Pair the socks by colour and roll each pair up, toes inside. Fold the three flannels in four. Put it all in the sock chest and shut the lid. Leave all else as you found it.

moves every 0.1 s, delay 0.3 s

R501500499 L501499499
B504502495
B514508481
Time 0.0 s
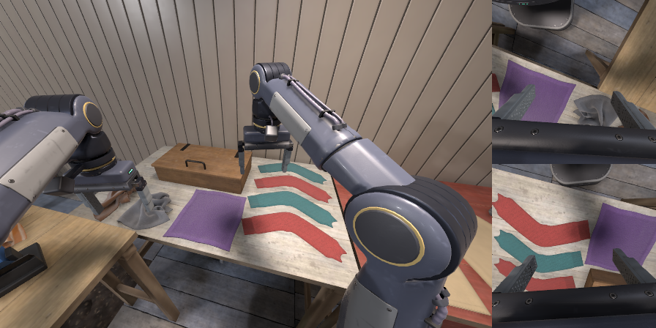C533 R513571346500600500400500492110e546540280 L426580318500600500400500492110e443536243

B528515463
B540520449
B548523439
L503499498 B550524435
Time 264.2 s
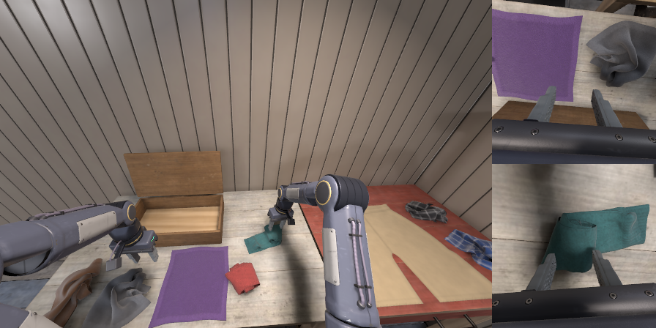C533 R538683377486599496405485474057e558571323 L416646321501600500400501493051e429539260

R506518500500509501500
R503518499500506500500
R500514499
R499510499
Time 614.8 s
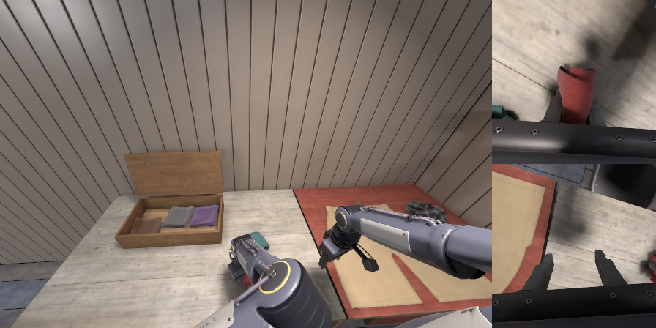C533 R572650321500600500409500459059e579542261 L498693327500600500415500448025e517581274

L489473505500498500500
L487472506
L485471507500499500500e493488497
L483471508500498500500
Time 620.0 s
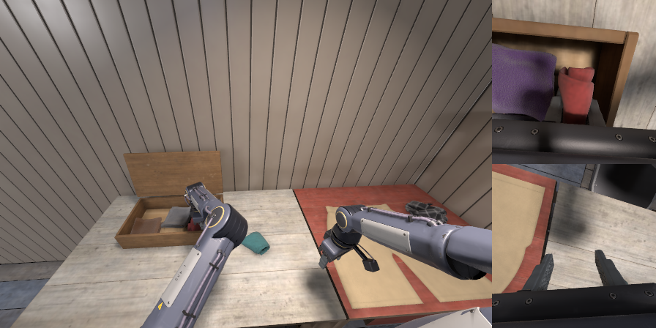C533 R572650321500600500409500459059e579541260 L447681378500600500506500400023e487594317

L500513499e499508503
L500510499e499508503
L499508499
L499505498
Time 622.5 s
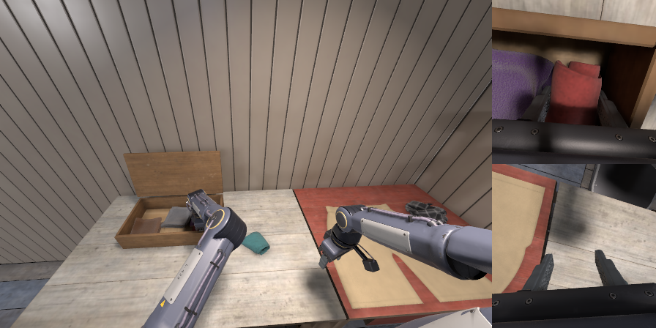C533 R572650321500600500409500459059e579541260 L446690379500600500508500400064e486600319

L499492505
L499490505500500499506
L499487503
L499485502
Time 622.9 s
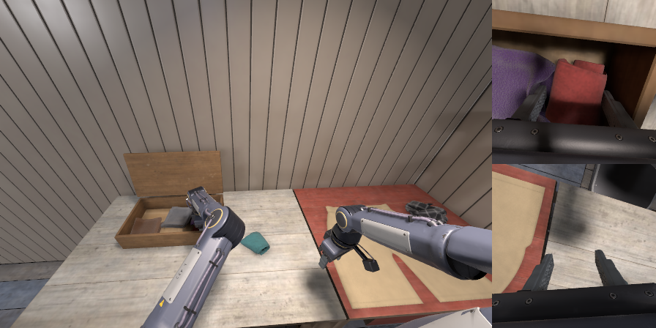C533 R572650321500600500409500459059e579541260 L446688381500600500508500400080e485599319

L500482500e502496498
L500479499500501500504
L500476498500502500500
L500474497
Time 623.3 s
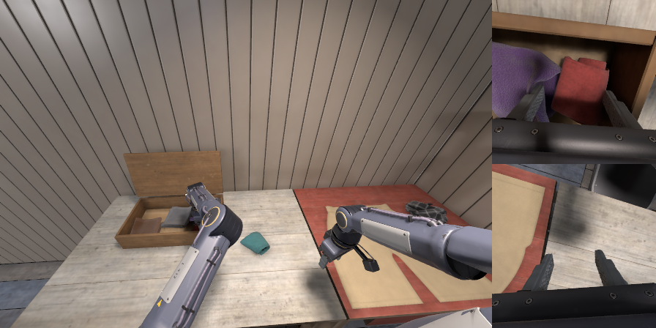C533 R572650321500600500409500459059e579541260 L446683383501600500508499400086e483597320

L501474496500501500500
L501474496
L501480497500501500500
L500486497500501500503
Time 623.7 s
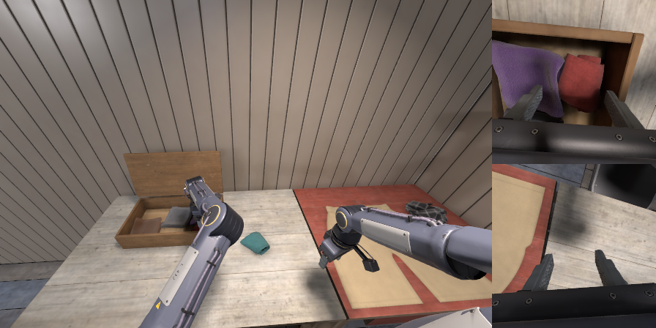C533 R572650321500600500409500459059e579541260 L446674382501600499506499400090e484593318

L499493498
L499497498
hold
hold
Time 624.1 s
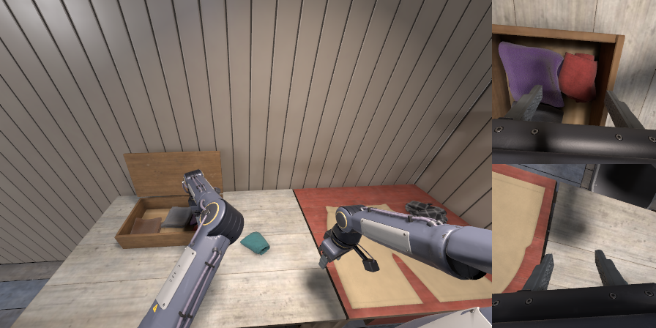C533 R572650321500600500409500459059e579542260 L447665381500600500504500400090e484588315

hold
hold
L507499498500502500500
L517498497500505500504e511501494
L529497494500509500500e518500490
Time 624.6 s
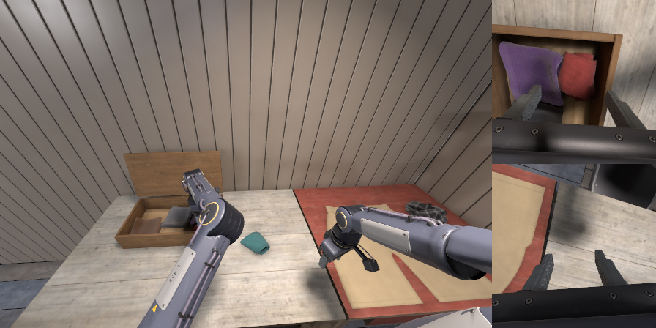C533 R572650321500600500409500459059e579542260 L447665381500600500504500400093e484587315

L535497492500512500507e521498486
L538497492501513500500e521497484
L537498492500513500506
L536499491500513500500
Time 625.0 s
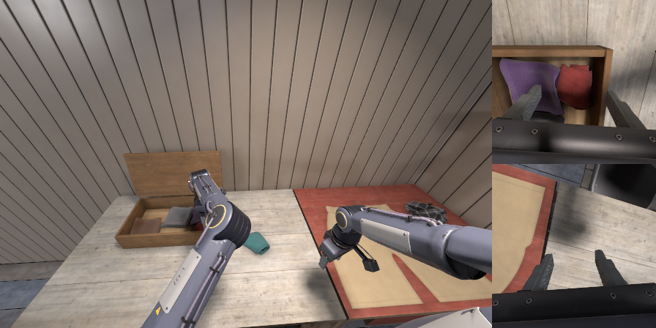C533 R572650321500600500409500459059e579542260 L456664380500600499495499400093e489587313

L535499491500513500500
L533500491500512500500
L533501490500511500500e516502487
L530503490500509500500e516504487
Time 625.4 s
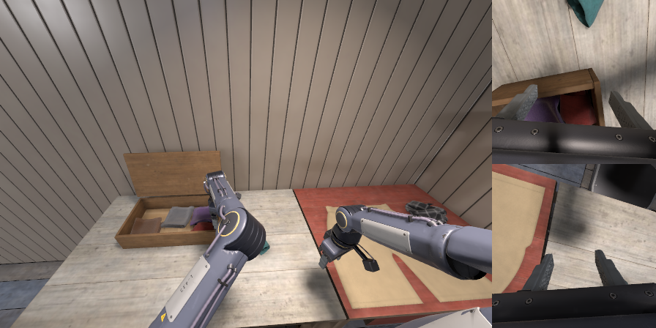C533 R572650321500600500409500459059e579541260 L472663377500600500476500403104e497585306

L530505490500508500503
L530508490500509499500
L529509490500509499504
L528512489500509500500
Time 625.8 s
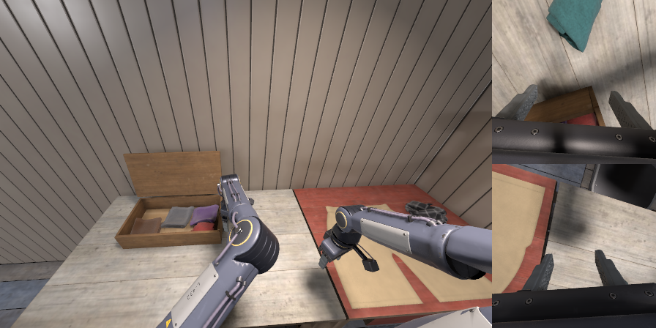C533 R572650321500600500409500459059e579542261 L486665373499600500461500408104e503586300

L527513489500509500500
L527516489500509500500e513511490
L525516489501508500500e513512490
L525519488500509500500e512512491
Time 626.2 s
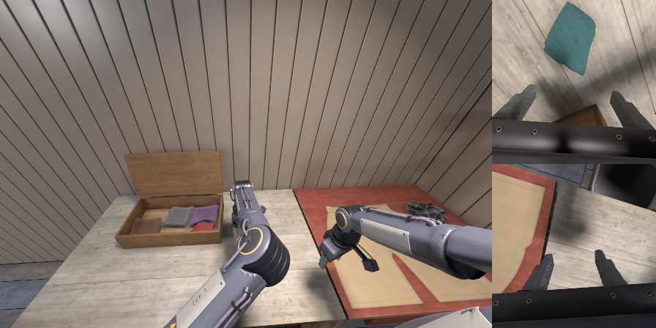C533 R572650321500600500409500459059e579542261 L498669369500600500449500414108e508587295

L524519488500509499500
L519519490500508499500
L516517491500506500500
L512513493500505500500
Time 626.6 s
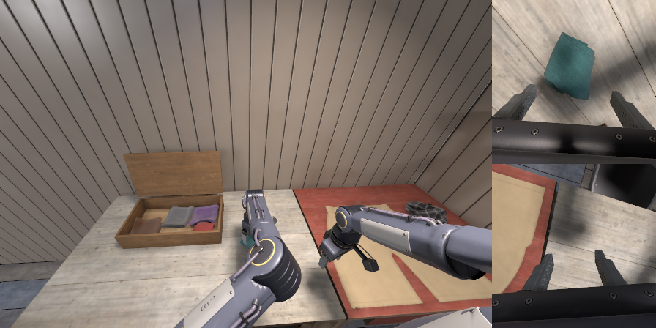C533 R572650321500600500409500459059e579542261 L509677365499600500438499421108e514592291

L508509494500504500500
hold
L501501498
hold
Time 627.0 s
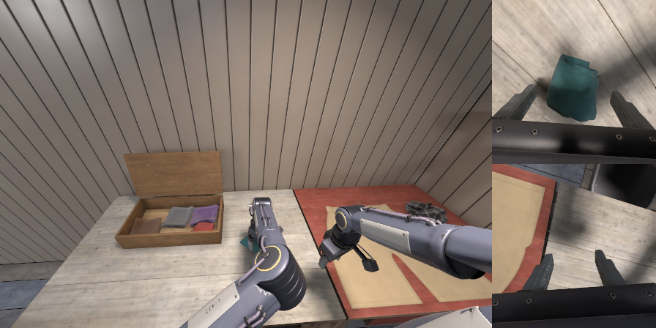C533 R572650321500600500409500459059e579542261 L516684361500600500432500427108e516595289

hold
L497503501500501499500
L495508502501502499500
L493514503501504500500
L493517504500505500500
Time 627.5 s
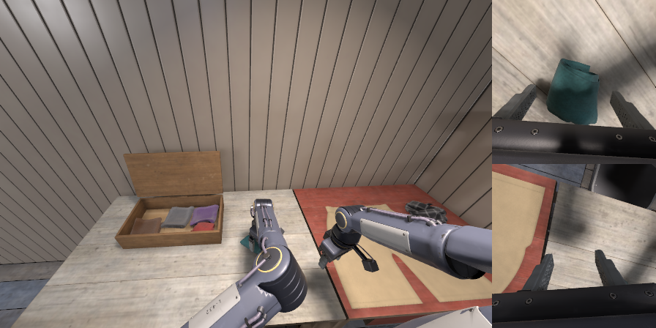C533 R572650321500600500409500459059e579542261 L517685361500600500431500428108e517596289

L493516505500505500500e497511509
L494515504500504500497e498512508
L496513502e499510506
L497511502500502499490e498507505
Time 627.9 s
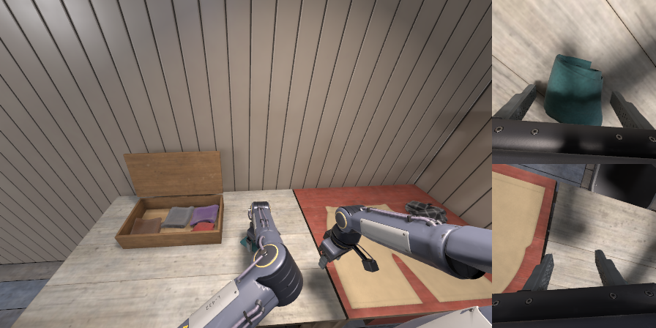C533 R572650321500600500409500459059e579542261 L514691363500600500427500432108e516598291

L497508501
L498504500
hold
hold
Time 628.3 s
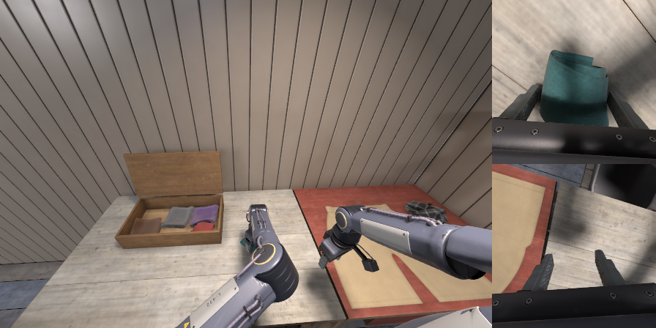C533 R572650321500600500409500459059e579541261 L513697364500600500424500435098e515602294

L499499499501500500488
hold
L499499499500500500500
hold
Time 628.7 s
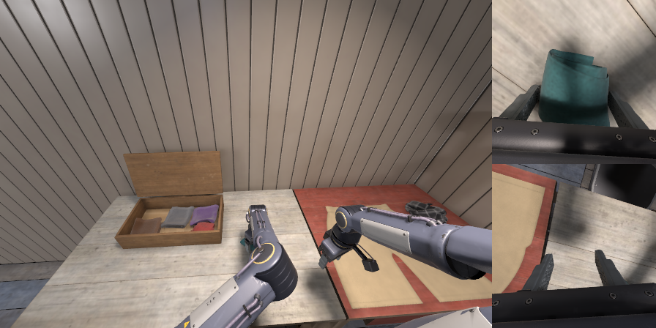C533 R572650321500600500409500459059e579542261 L513698365501600500424500435091e515603295

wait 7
L500499499
hold
hold
hold
hold
hold
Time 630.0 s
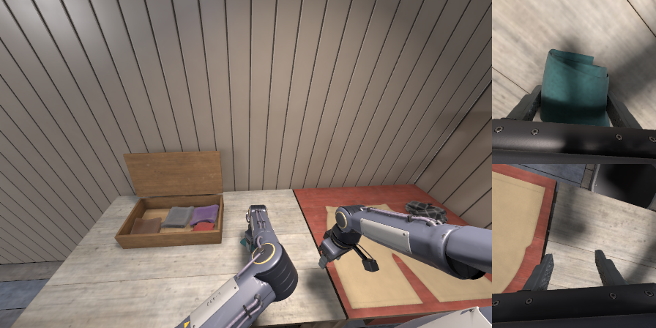C533 R572650321500600500409500459059e579542261 L513698364500600500424500435086e515603295

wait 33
L499499499500500500490
L499499499500500500490
L499499499500500500490
hold
L499499499500500500490
hold
hold
hold
L499500499500500500490
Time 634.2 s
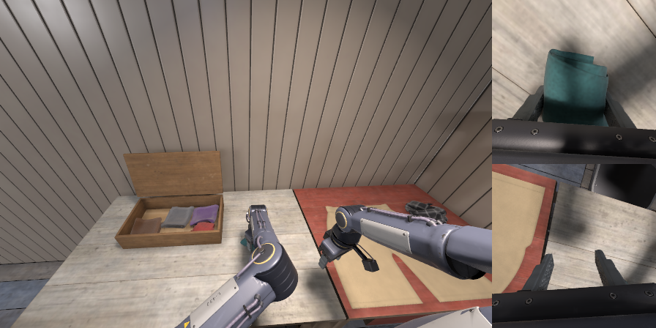C533 R572650321500600500409500459059e579542261 L513697364500600500424500435076e515603295

hold
L499499499500500500497
hold
L500499499501500500490
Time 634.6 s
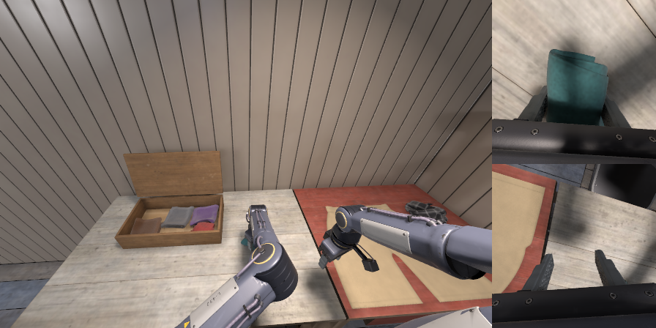C533 R572650321500600500409500459059e579542261 L513697364500600500424500435062e515603295

hold
hold
hold
L499499499500500499490
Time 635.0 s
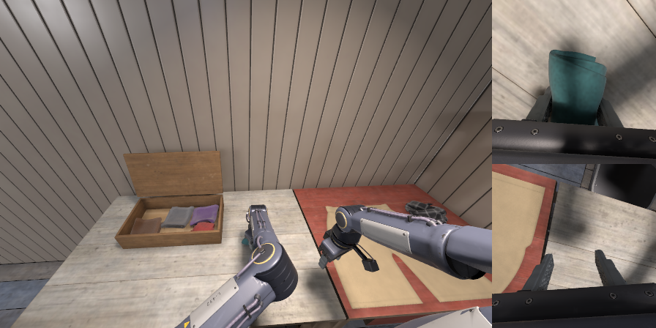C533 R572650321500600500409500459059e579542261 L513697364500600500424500435050e515603294

L499499499500500499490
L499499500500500500497
hold
L499500499
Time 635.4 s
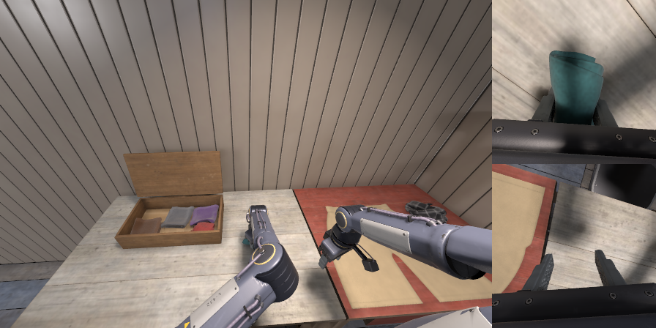C533 R572650321500600500409500459059e579542261 L513697364500600501424501435040e515602294

hold
L499499499500500500490
hold
hold
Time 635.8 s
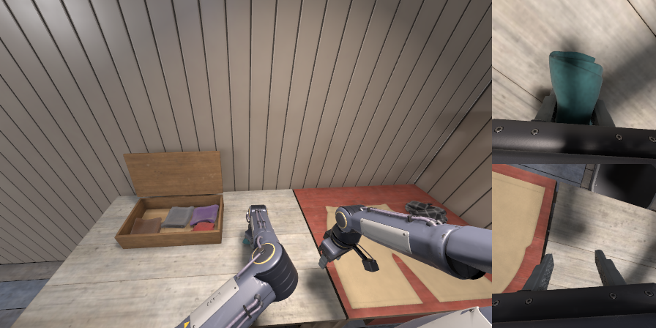C533 R572650321500600500409500459059e579542261 L513697365500600500424500435038e515603295

hold
L500500499500500500495
hold
hold
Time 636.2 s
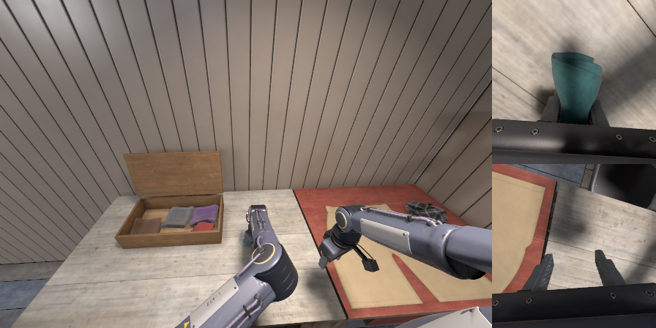C533 R572650321500600500409500459059e579542261 L513697365500600500424500435030e515603295

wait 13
L499497499500500500497
L499494499500500500495
L498489499
L497484499500501500504
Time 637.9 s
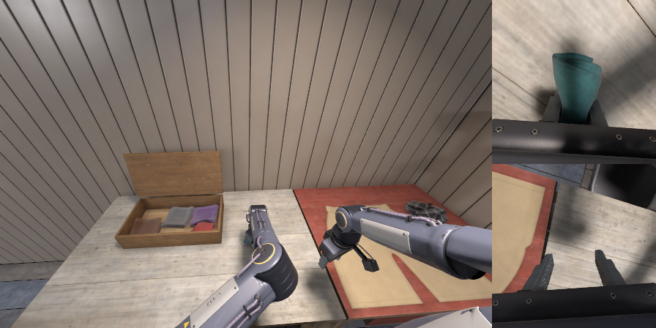C533 R572650321500600500409500459059e579542261 L513697365500600500424500435027e515603295

L496481499500500500500
L495478499500498500500
L491475498500497500500e499487495
L488471497500496500500e498484494
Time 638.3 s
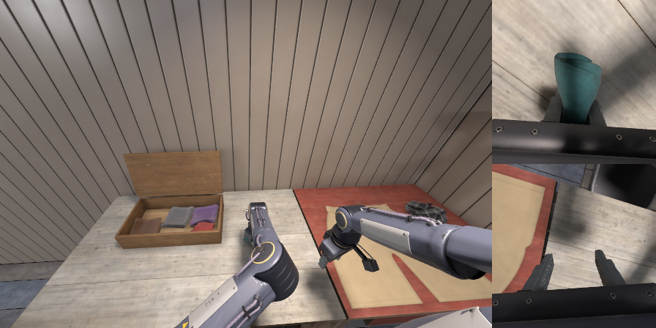C533 R572650321500600500409500459059e579542261 L512692364500600500424500436024e515600294

L485469496500495500500e497482494
L481467496500495500500e495480495
L478468496500495500500e494480495
L477472495500496500500e493482497
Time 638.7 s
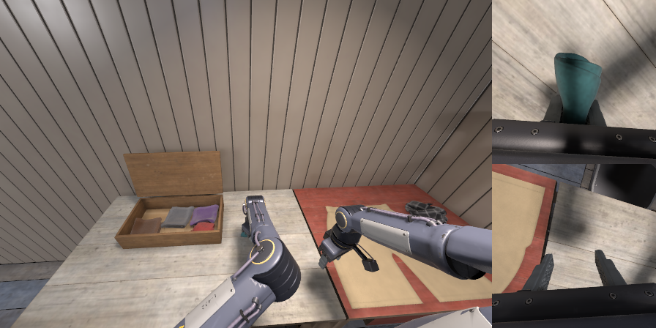C533 R572650321500600500409500459059e579542261 L508682364500600500427500432024e514594292

L476478495500495500500e493485498
L475482496500494500500e493488500
L474485496499493500500e493490501
L471486496500492500500e492490502
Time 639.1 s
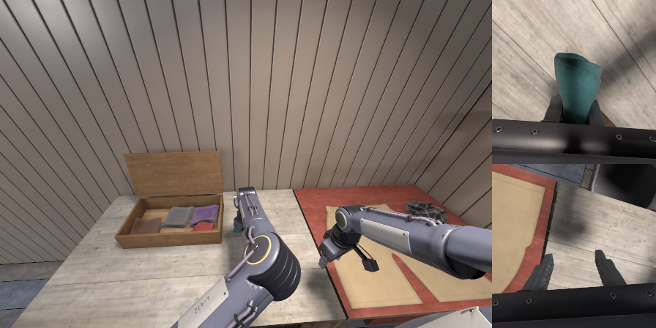C533 R572650321500600500409500459059e579542261 L500669362500600500432501427024e512585289

L469487496500492500500e492491503
L467488496500493500500
L465490495500493500500
L462491495500492500500
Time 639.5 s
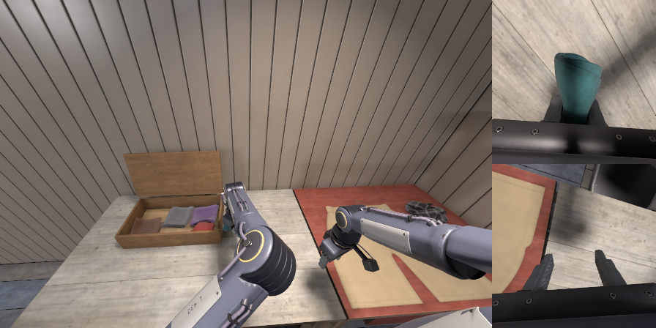C533 R572650321500600500409500459059e579541261 L488663361501600500440501420024e509580289

L461492495500492500500
L459493496500492501500e488495510
L462495496500493501500e489498510
L466497496500494500500e488498510
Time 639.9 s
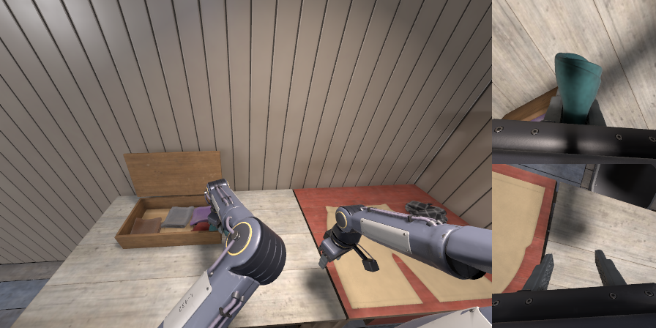C533 R572650321500600500409500459059e579542261 L473659359501600500449500414024e504575291

L473498496500495500500e489498509
L480498497e492499507
L490499499500498500500
L496500499500499500500
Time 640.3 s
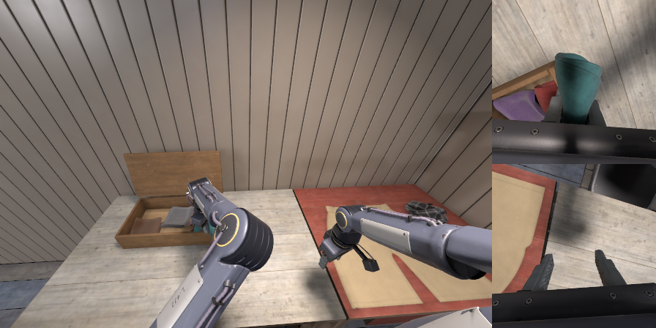C533 R572650321500600500409500459059e579542261 L458657358501600500457500410024e498573295

hold
hold
hold
L499499499
L495499500500499500500
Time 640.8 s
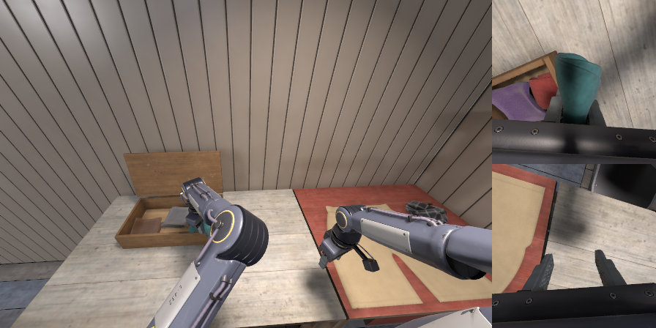C533 R572650321500600500409500459059e579542260 L455657358500600500460500409024e496573297

L488499502500497500500
L477499504500494500500
L467500507501491500500
L462500509501490500500e480506521
L462500510500489500500
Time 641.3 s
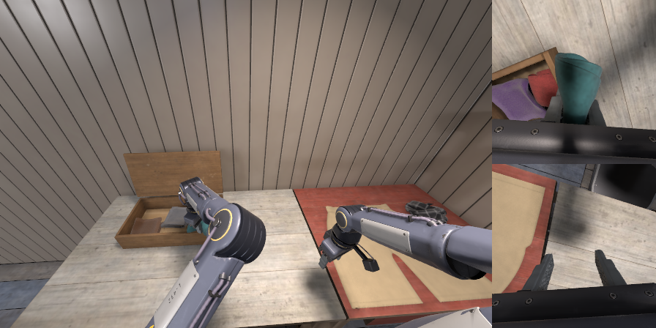C533 R572650321500600500409500459059e579542260 L452657359500600500462500407024e495573298

L464500510500489500500
L467501509501490500500
L467500509501490500500
L470500509500489500500e481511516
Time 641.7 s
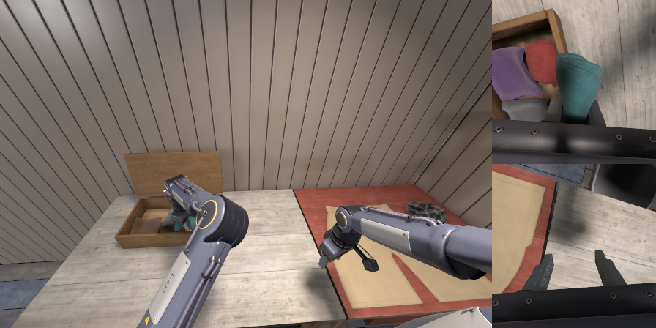C533 R572650321500600500409500459059e580542260 L437658363500600500476500403024e487575306

L471503510500489501500
L472507511500492500500
L473510512501493500500
L473515512501493500500
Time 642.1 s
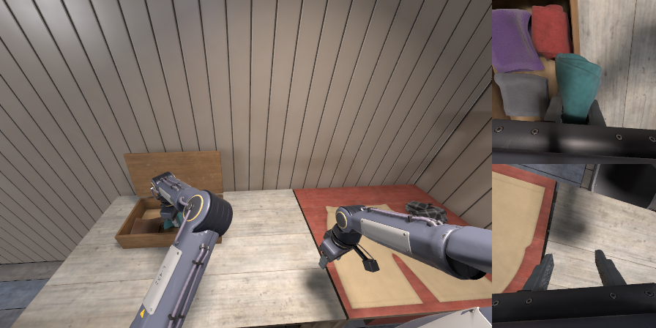C533 R572650321500600500409500459059e580541260 L423658367500600500492500400024e478577313

L479518510500493500500
L485520507500494500500
L492521503501496500500e494517509
L497522500501498500500
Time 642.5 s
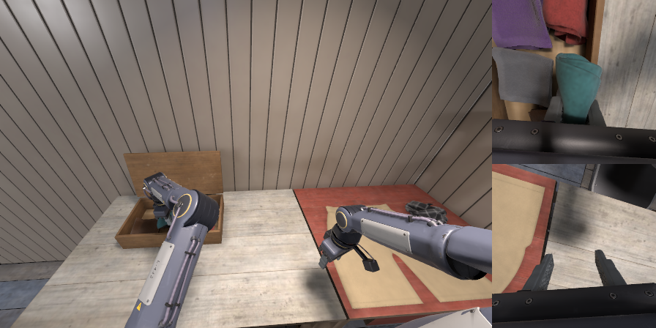C533 R572650321500600500409500459059e580541260 L412663372500600500502500400023e468583320

L500524499
L500527499
L499526499
L499525499
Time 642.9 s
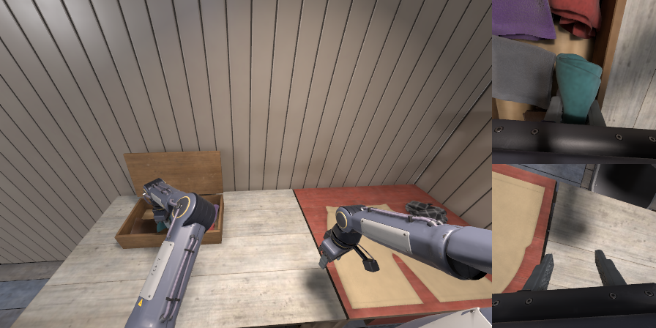C533 R572650321500600500409500459059e580541260 L409673374500600500507500400023e465590323

L500521500
L500517500
L500514500
L500513501e500514504
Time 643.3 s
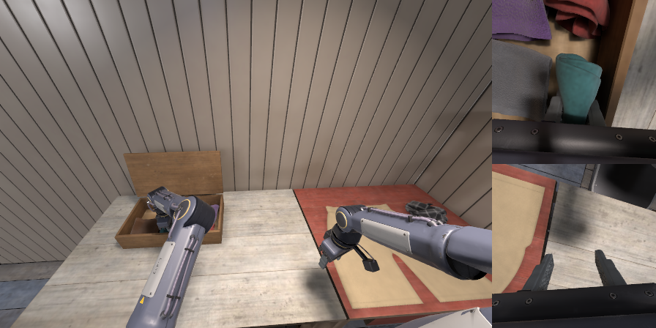C533 R572650321500600500409500459059e580541260 L409684374500600500507500400023e464595325

L500511502e500512503
L499509502
L499505501
L499503501
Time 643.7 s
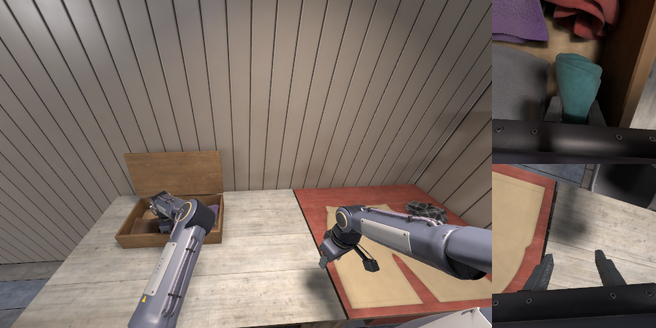C533 R572650321500600500409500459059e580542260 L409691375500600500507500400023e463600327

L500501501
hold
hold
hold
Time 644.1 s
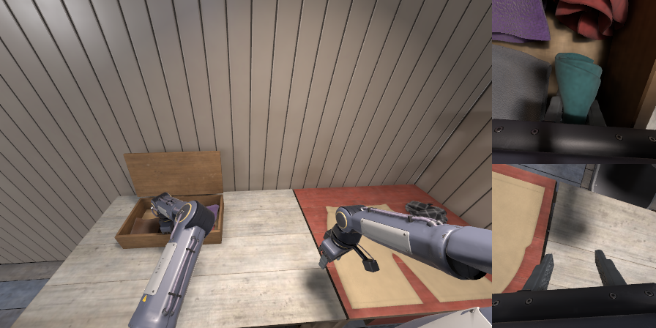C533 R572650321500600500409500459059e580542260 L409693376500600500507500400023e462602328

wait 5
L500500499500500500510
hold
hold
hold
L500500498500500500508
hold
L500500499500499500505
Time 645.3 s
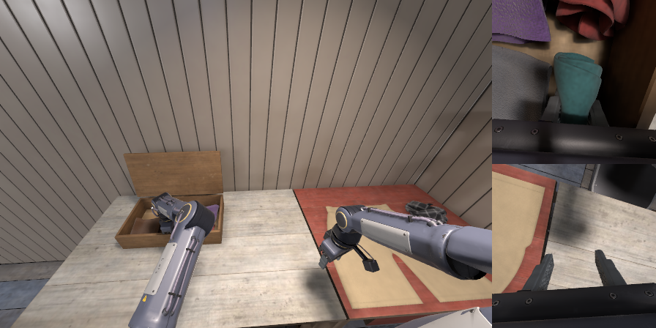C533 R572650321500600500409500459059e580542260 L409693376500600500507500400034e462602328

L500499499
L499498499
L499496499
L500494499
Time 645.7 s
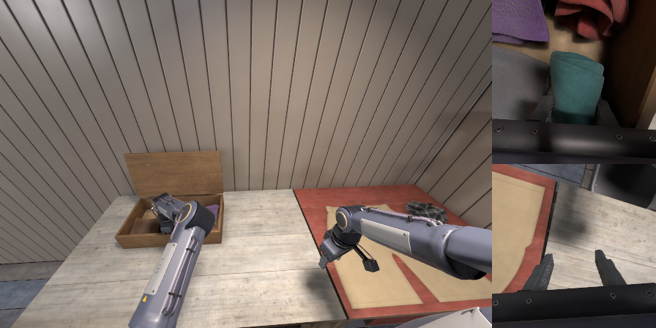C533 R572650321500600500409500459059e580542260 L409694376500600500508500400047e462602328

L500491499
L500490499499500500504
L500490500
L500491500500500500513
